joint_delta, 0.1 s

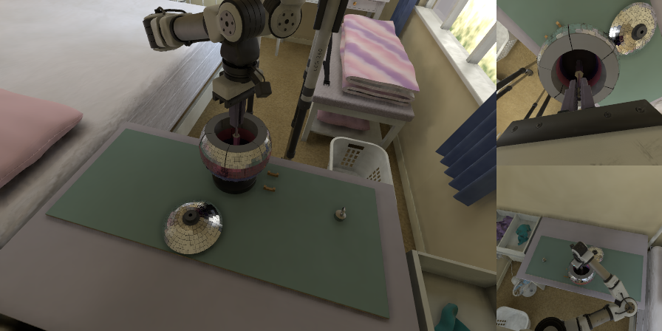R joints 62 83 -70 123 -85 111 -1, 630 -23 237, -1 -1 -100, 88 -47 0, 7. Torso joints 642. Base. Camera 1069 97 604, -63 -12 -76, -26 96 7

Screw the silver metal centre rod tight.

R502512492498506491699497 B500500500
